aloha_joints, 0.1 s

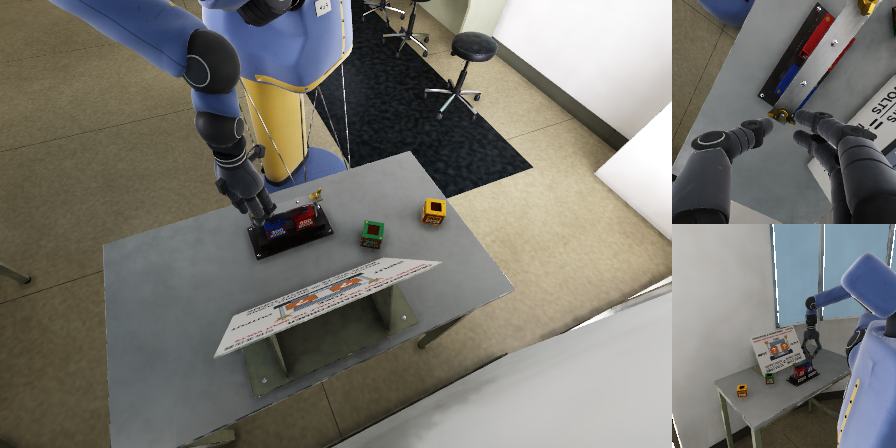R joints 33 123 -46 126 -67 17 113, 348 -713 158, 0 0 -100, 100 -8 0, 26, tips 0 -25 177, 15 23 178, -15 23 178. Torso joints 605. Base. Camera 728 -990 783, -25 48 -84, 86 50 3
[0.575, 2.143, -0.796, 2.197, -1.178, 0.289, 1.970, 0.17, 0.000, -0.025, 0.177, 0.015, 0.023, 0.178, -0.015, 0.023, 0.178, 0.605, 0.000, 0.000, 0.000]

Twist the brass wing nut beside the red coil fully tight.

[0.572, 2.155, -0.764, 2.194, -1.196, 0.317, 1.955, 0.20, 0.000, -0.027, 0.177, 0.015, 0.026, 0.178, -0.015, 0.025, 0.178, 0.605, 0.000, 0.000, 0.000]
